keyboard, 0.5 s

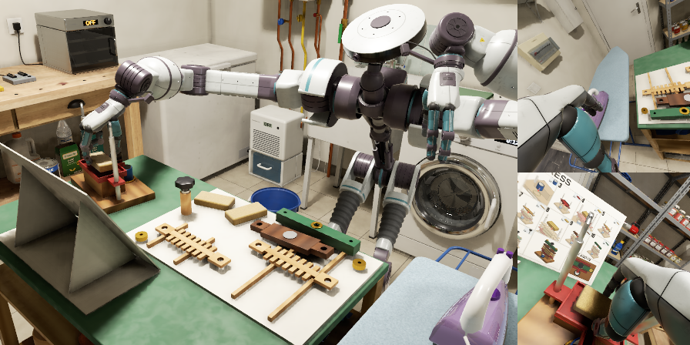R -449 566 1232, -7 99 -8, -77 -10 -63, 30, tips 21 23 153, 22 91 155, 9 55 79. L 412 398 997, 0 100 0, 18 0 98, 119, tips 21 14 152, 30 -130 154, 6 -130 154. Camera 684, 1 44 90, 100 -3 0

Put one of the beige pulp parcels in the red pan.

R> d1 f7 s2 x15
